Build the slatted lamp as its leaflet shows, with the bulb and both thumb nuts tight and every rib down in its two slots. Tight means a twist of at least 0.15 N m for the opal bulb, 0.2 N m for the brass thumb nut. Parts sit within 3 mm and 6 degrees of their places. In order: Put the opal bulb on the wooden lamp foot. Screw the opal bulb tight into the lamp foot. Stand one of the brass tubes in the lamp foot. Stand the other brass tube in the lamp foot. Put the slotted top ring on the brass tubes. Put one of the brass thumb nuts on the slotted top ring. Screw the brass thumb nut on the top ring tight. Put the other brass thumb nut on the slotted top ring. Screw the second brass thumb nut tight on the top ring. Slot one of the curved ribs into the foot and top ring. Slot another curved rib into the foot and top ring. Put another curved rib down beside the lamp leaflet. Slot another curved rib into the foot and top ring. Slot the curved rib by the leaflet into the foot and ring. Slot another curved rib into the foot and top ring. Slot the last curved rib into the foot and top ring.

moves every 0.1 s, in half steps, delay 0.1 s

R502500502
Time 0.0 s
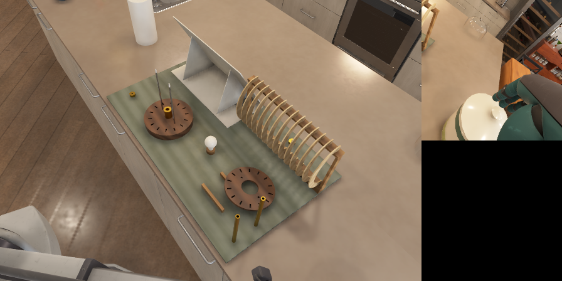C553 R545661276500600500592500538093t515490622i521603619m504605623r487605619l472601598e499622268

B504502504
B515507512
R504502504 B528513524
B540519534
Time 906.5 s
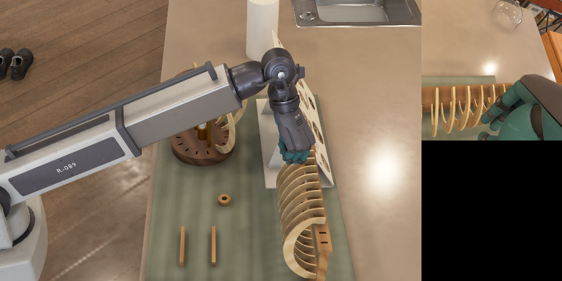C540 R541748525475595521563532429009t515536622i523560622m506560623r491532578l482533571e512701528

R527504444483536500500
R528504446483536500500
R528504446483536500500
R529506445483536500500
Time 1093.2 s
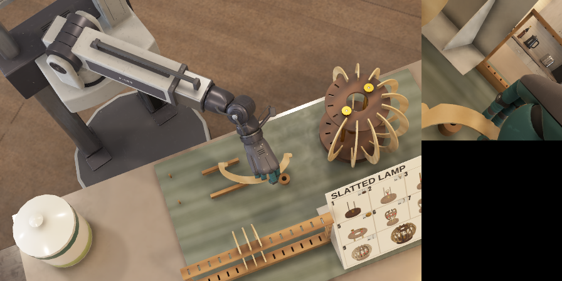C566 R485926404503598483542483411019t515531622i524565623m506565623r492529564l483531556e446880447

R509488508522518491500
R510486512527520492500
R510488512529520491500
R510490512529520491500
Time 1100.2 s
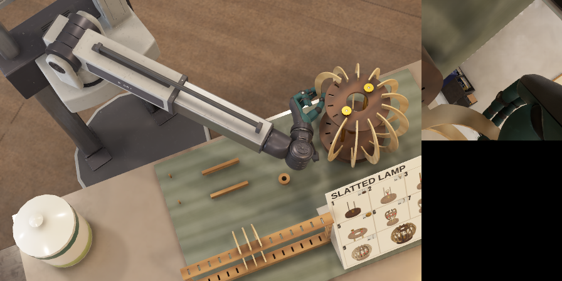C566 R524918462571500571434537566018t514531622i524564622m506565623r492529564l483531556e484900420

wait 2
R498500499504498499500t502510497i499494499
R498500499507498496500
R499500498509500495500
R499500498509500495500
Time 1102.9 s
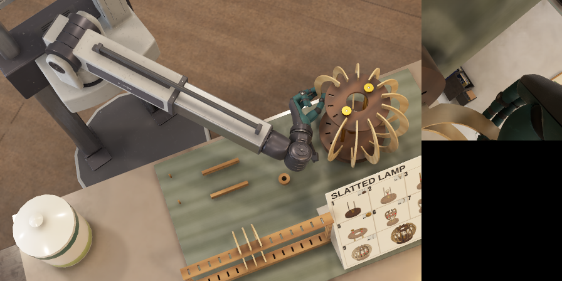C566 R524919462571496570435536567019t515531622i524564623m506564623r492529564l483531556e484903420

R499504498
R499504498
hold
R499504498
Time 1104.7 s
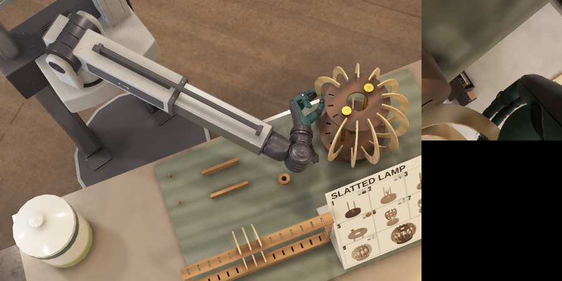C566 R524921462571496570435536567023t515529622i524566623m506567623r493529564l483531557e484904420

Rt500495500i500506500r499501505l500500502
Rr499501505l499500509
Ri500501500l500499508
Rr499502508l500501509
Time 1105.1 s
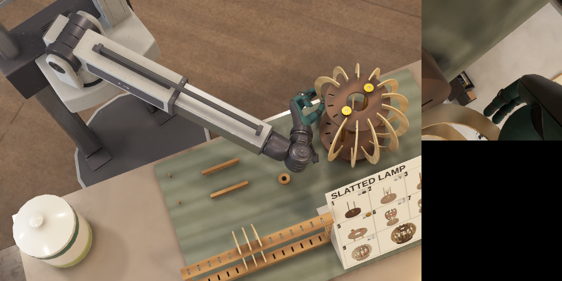C566 R524921462571496570435536567032t515524622i524572623m506571623r492529570l482531563e484904420

Rr500502507l500501505
Rr500501506l500502504
Rl500501502
Ri500501500l500501503
hold
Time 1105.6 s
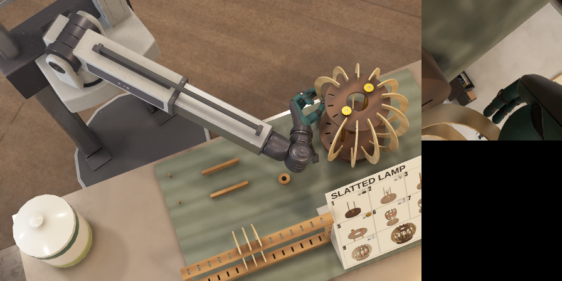C566 R524921462571496570435536567032t515524622i524572623m506571623r492531578l482532570e484904420

hold
R491500492
R483500484
R466496470498500499500
R452488458494500500500
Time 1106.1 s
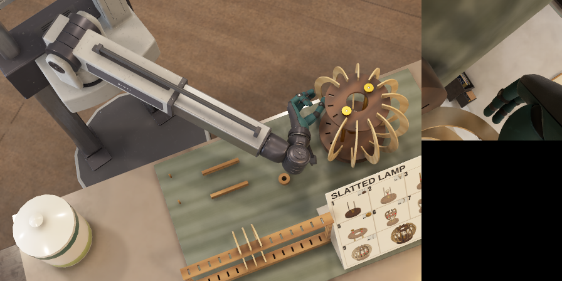C566 R519921458571497570436537567033t515524622i524572623m506571623r492531578l482532570e480904418

R445476443483498499500
R447468434473498500500t500502500i500499500m500499500
R452464429465498500500t500506500i500496500m500495500
R455464428461498501500t500509500i500493500m500492500
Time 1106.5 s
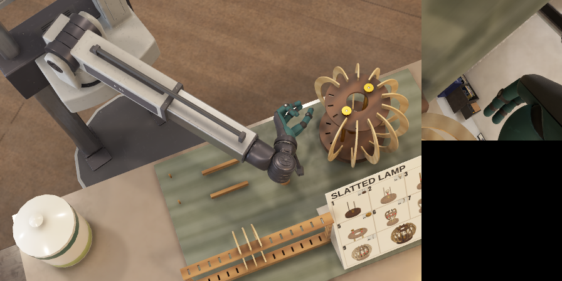C566 R508915445570511570435550557027t515527622i524570623m506568623r492531578l482532570e471892410

R459462433461496503500t500505500i500490500m500490500
R462462434460498506500t500505500i500496500m500495500
R464462436460498506500t500504500i500496500m500496500
R465462433460498506500t501503499i500499500m500499500
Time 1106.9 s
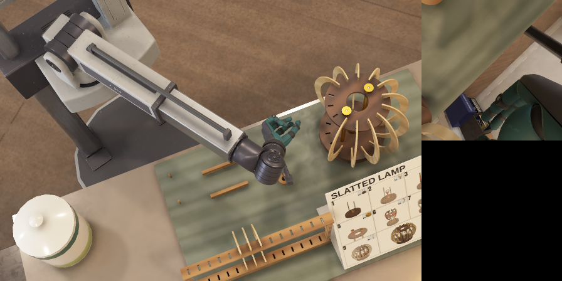C566 R500908431568533565432562540013t515534622i524563623m506561623r492531578l482532570e464874405

R468462434460498506500t501507497i499496499m500496498r500500497l501500499
R468462436461500508500t500501500i500498500m500499500r499500500l500500501
R467462437461500510500t500502500i500498500m500498500r500500499l500500501
R467462437461500510500t500505498i500497499m500497499r500499497l501499498
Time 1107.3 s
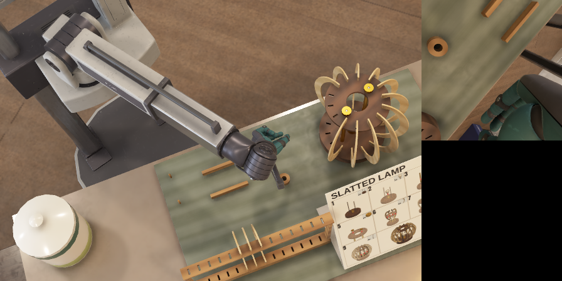C566 R494902420566551555429566524008t515536621i524560622m506559622r491531578l482532570e460859403

R467462437462500511500t500499500i500501500m500501500r500501500l500500501
R468462434462500511500t500498501i500501500m500502501
R470462434462500513500r500501501
R472464435462502513500
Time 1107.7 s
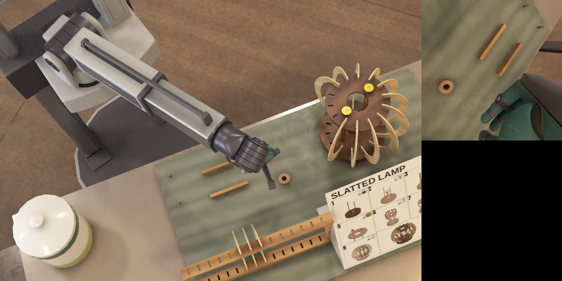C566 R486894404560571537423563504009t515536622i524560622m506560623r491532578l482532571e458846403

R470462436461502516500
R468462436461502516500
R468464436463502515500
R467464437463502515500
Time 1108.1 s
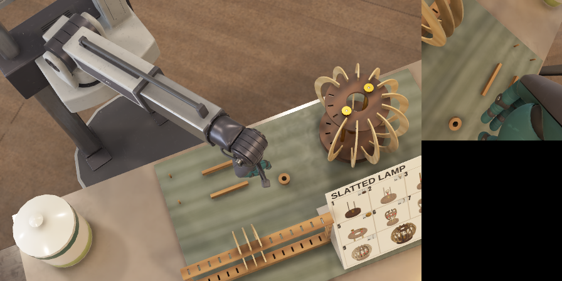C566 R480888392553583519417555491009t515536622i524560622m506560623r492532578l482532571e457837404

R467468437463502517500
R468470436464502519500
R470470436462502520500
R471470438462502520500
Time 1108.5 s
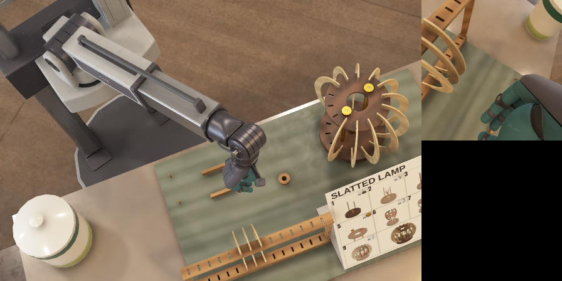C566 R472882378541591496411540480009t515536622i524560622m506560623r492532578l482532571e457833405

R472472440464500519500
R472474435464500519500
R471478431464500519500
R474482428465500521500
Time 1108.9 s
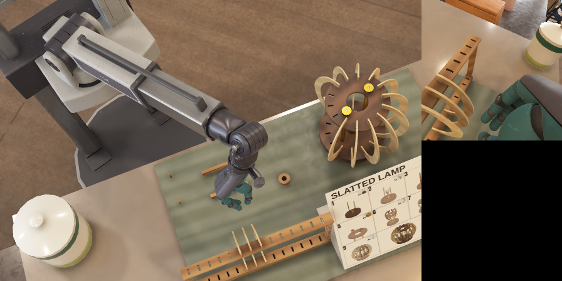C566 R465876363527592471406519471009t515536622i524560622m506560623r492532578l482532571e458833404

R476492426465498521500
R478504427466496520500
R488520439477498515500
R498530452486498508500
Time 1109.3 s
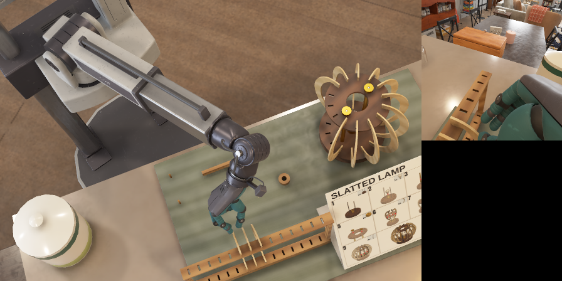C566 R461877350517588455405502468009t515536622i524560622m506560623r492532578l482532571e459840400

R504528472
R502520487
R500510494
hold
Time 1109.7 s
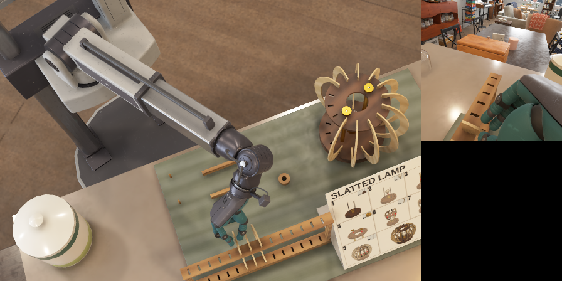C566 R462881346516587453405500467009t515536622i524560622m506560623r492532578l482532571e460845398

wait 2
R499502498
R499504496
R499508496500502500500
R498510494
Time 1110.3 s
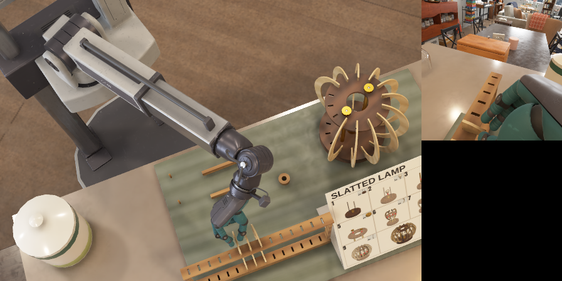C566 R462882346516586452405500468009t515536622i524560622m506560623r492532578l482532571e460845398

R500510494
R500510492
R500508494
R503506495
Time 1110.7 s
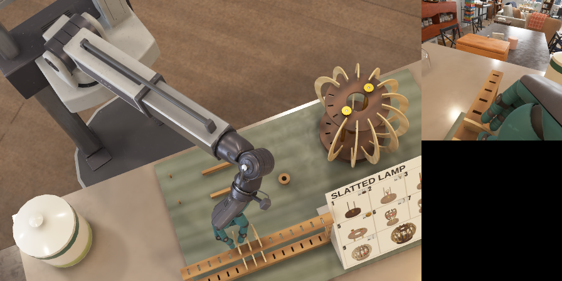C566 R462884345516586452405500468009t515536622i524560622m506560623r492532578l482532571e461847397

R501504498
hold
hold
hold
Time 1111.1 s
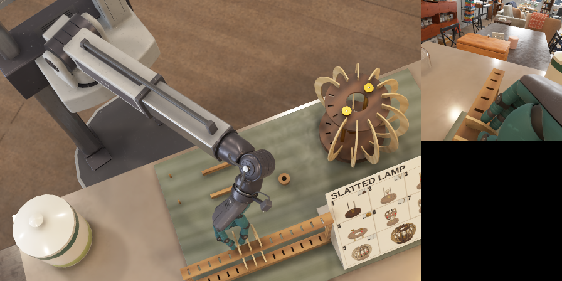C566 R462885345516586452405500468009t515536622i524560622m506559623r492532578l482532571e461848397

Rt500502500i500501500m500497499
Ri500499500m500497500
Rm500498500
Ri500499500
Ri500499500
Ri500502501
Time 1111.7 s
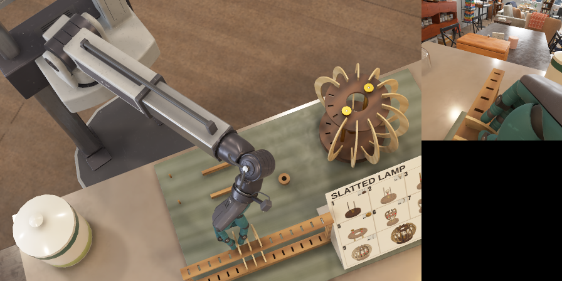C566 R462885345516586452405500468006t515537622i524560622m506557623r492532578l482532571e461848397

Rt500505498i499500500m500497499r500499498l501500499
Rt499500500i500499500m500500499r500499500l501501500
Rt500501500i500499500m500499500
Rt500505499i500497500m500497499r500499498l501500499
Rt501510496i499495499m499495498r500499496l501499496
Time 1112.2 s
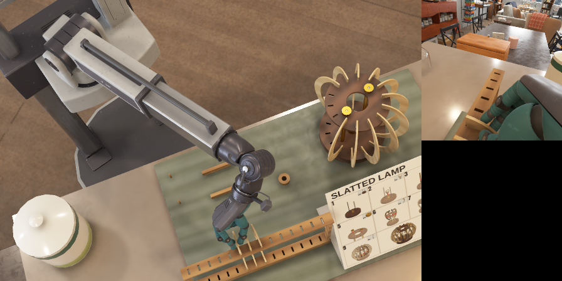C566 R462885345516586452405500468003t515539622i523559622m506556623r492531578l482532570e461848397

Rm499495498
Rt501506498r500499496l502499496
Rt501508497m500494497r500499496l501500496
Rt501509496i500497499m500493497r500499496l501500496
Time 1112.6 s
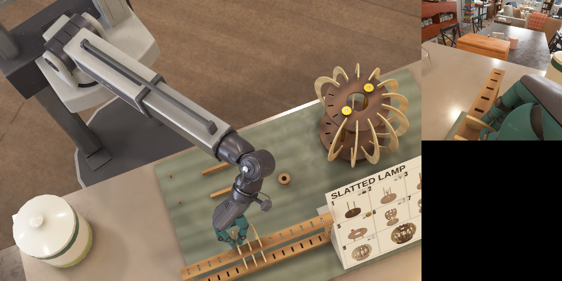C566 R462885345516586452405500468000t515540621i523556621m506556622r492530573l483531564e461848397

Rt501510496r500499496l501499496
Rr500499496l501500496
Rr500499496l501500496
Rr500499496
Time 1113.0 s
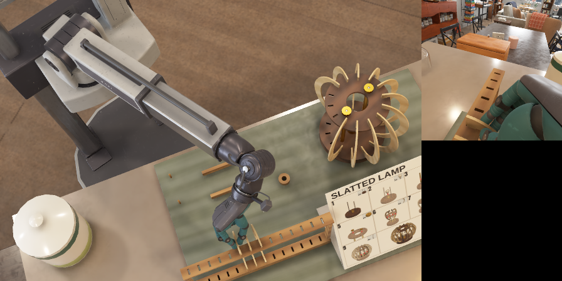C566 R462885345516586452405500468000t515541621i523556621m506555622r492528568l484531558e461848397

Rr500500496l500500498
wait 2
R499498498r500500497
R499496498
R499492498
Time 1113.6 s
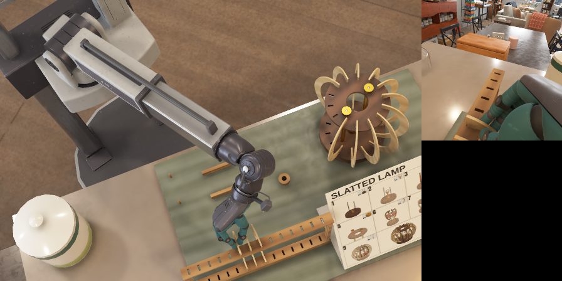C566 R462885345516586452405500468000t515541621i523556621m506555622r492528565l483531557e461847397

R498490499
R498490499
R498490499
R499490498
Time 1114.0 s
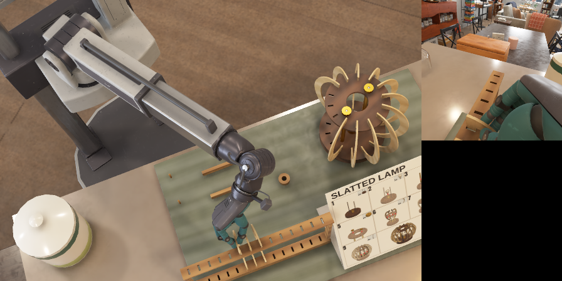C566 R462882345516586452405500468000t515541621i523556621m506555622r492528565l483531557e461846397

hold
hold
hold
R497492497
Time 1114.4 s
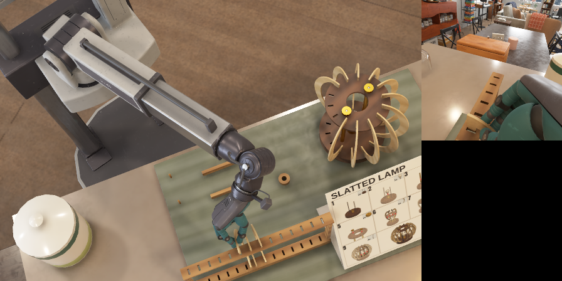C566 R462882345516586452405500468000t515541621i523557621m506555622r492528565l483531557e461845397

R497482497
R497474497
R499470498
R499472498
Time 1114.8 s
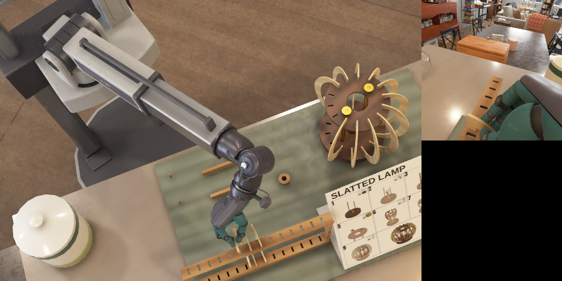C566 R462876345516586452405500468000t515541621i523557621m506555622r492528565l483531557e461841396

R499480498
R499490498
R499496498
hold
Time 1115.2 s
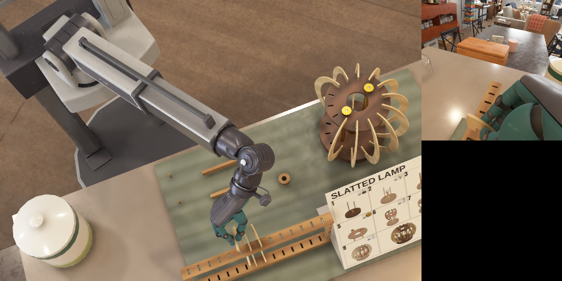C566 R462874345516586452405500468000t515541621i523557621m506555622r492528565l483531557e461838396

hold
hold
R497498505
R494496514
R488492529
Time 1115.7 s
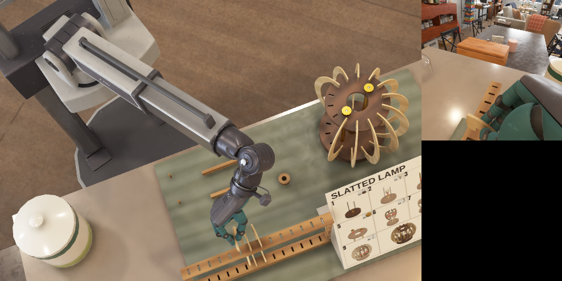C566 R462874346516586452405500468000t515541621i523557621m506555622r492528565l483531557e461838398

R483490541
R476490551499498504500
R471494557499496511500
R465496550497492518500
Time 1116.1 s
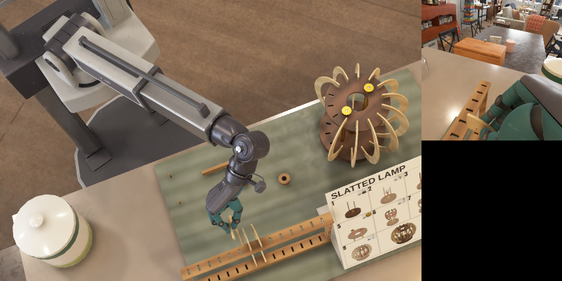C566 R458872356515586452406498467000t515541621i523557621m506555622r492528565l483531557e457838408

R463496542496486520500
R473494542498478515500
R485492542502470506500
R499490540504466501500
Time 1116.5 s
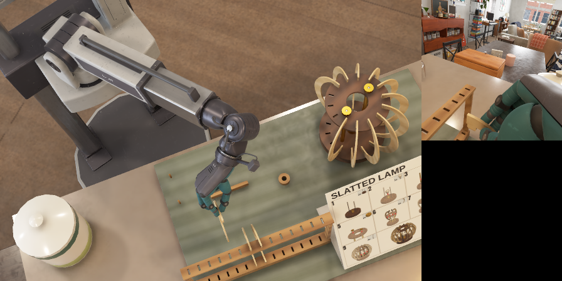C566 R452871366511587452411486456000t515541621i523557622m506555622r492528565l483531557e449839420

R511490538505466496500
R519492534505466496500
R520494532503466497500
R523494529503466495500t500509497i499495499m500495498
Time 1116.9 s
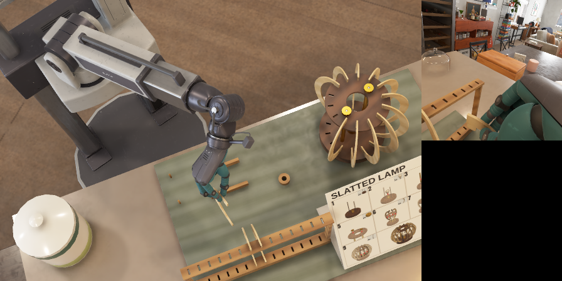C566 R456869374523588459425489435000t515541621i523557622m506555622r492528565l483531557e442837429

R525494528503466495500
R529496529503466497500
R534496530501466498500
R536494531501464498500
